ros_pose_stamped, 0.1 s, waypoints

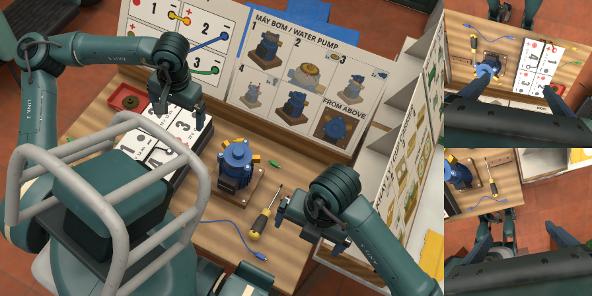R 245 -268 377, 0 0 -100, -1 -100 0, 110. L 385 113 352, 0 0 -100, 0 100 0, 110. Base. Camera -98 -231 1163, 48 22 -85, 47 -88 3
right_pose: {position: {x: 0.2446, y: -0.2679, z: 0.3766}, orientation: {x: 1.000, y: -0.004, z: -0.002, w: 0.001}}
right_gripper: {position: 0.1097}
left_pose: {position: {x: 0.3851, y: 0.1130, z: 0.3521}, orientation: {x: 0.002, y: 1.000, z: -0.001, w: 0.002}}
left_gripper: {position: 0.1100}
base: {forward: 0.0000, left: 0.0000, turn_left: 0.000}

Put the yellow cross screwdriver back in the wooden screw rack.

right_pose: {position: {x: 0.2449, y: -0.2673, z: 0.3763}, orientation: {x: 1.000, y: -0.003, z: 0.001, w: 0.001}}
right_gripper: {position: 0.1100}
left_pose: {position: {x: 0.3850, y: 0.1198, z: 0.3525}, orientation: {x: 0.002, y: 1.000, z: 0.002, w: 0.000}}
base: {forward: -0.0003, left: 0.0000, turn_left: 0.000}
